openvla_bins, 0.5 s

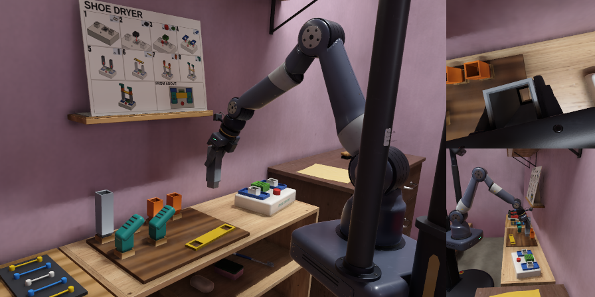R -38 49 1255, -43 79 43, 59 -12 80, 37. Base. Camera 1227, 5 -98 -20

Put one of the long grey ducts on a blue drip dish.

203 126 181 129 125 128 0 128 128 128
